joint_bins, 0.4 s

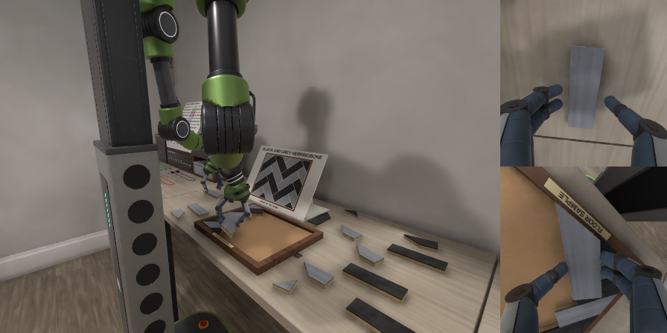R joints -60 -29 107 -26 -85 -71, 181 -81 862, -17 17 -97, -69 69 24, 43, tips 0 -30 145, 12 30 147, -12 30 147. L joints 22 1 76 -14 -113 -22, 360 360 841, 3 0 -100, -100 -3 -3, 59, tips 0 39 146, 12 -38 147, -12 -38 147. Torso joints 811. Base. Camera -252 -744 1235, 61 77 -21, 78 -62 -1

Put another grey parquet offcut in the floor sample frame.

128 128 126 128 129 127 57 128 128 128 128 128 128 128 128 128 128 128 128 128 128 128 121 128 128 128 128 128 128 128 128 128 128 128 128 128
